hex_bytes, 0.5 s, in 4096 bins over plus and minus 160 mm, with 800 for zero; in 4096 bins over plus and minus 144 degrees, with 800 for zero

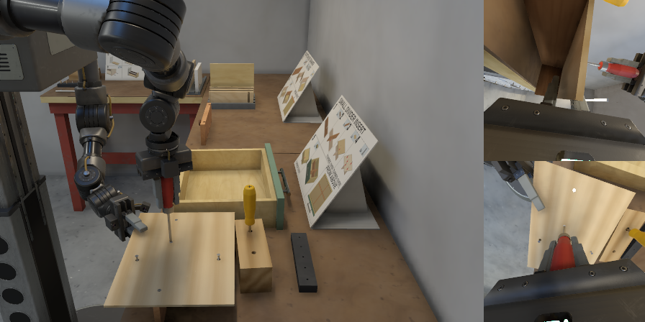R -167 464 787, -1 100 0, 87 1 48, 27. L -244 581 827, 67 0 -74, 0 -100 0, 22. Base. Camera 1469, 0 42 91, 100 0 0

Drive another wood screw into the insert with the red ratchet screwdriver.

7F37F16237FC80378BFFF7F97FA7FE8028027FFFFF800800800
